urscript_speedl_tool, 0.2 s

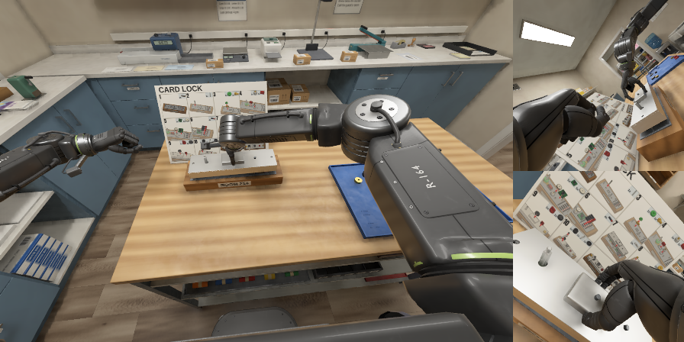R -85 443 463, -2 100 -1, -11 0 99, 44, tips 12 11 104, 20 68 105, 5 68 105, -9 36 47, -18 36 42. L -365 376 435, 59 73 34, -67 68 -30, 0, tips 29 -54 85, 17 -35 54, 4 -34 54, -8 -32 49, -19 -32 46. Base. Head -5 48. Camera 547, 0 74 67, 100 0 0

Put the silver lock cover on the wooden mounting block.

speedl(in_tool([-0.001, 0.000, 0.016, 0.00, 0.00, 0.00]), a=5) # right
rq_move(161) # right
set_thumb([0.000, 0.000, 0.000]) # right
set_index([0.000, 0.000, 0.000]) # right
set_middle([0.000, 0.000, 0.000]) # right
set_ring([0.000, 0.000, 0.000]) # right
set_little([0.000, 0.000, 0.000]) # right
speedl(in_tool([0.002, -0.001, -0.001, 0.00, 0.00, 0.00]), a=5) # left
rq_move(255) # left
set_thumb([0.000, 0.000, 0.000]) # left
set_index([0.000, 0.000, 0.000]) # left
set_middle([0.000, 0.000, 0.000]) # left
set_ring([0.000, 0.000, 0.000]) # left
set_little([0.000, 0.000, 0.000]) # left
set_base([0.000, 0.000, 0.00])
set_head([0.00, 0.00])
